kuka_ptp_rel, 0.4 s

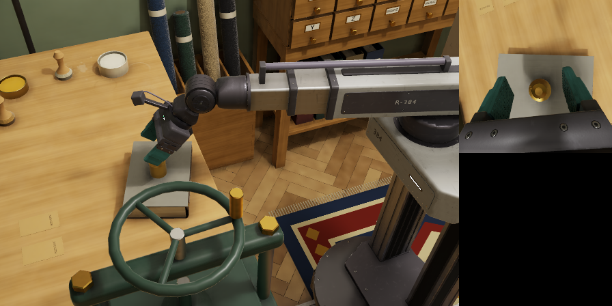R joints 18 63 65 8 -50 168, 671 -178 142, 65 -10 -76, -15 -99 0, 70. Torso joints 690. Base. Camera 797 675 1024, -24 -64 -73, -94 35 0

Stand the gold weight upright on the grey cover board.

SET_torso({t1 39.7})
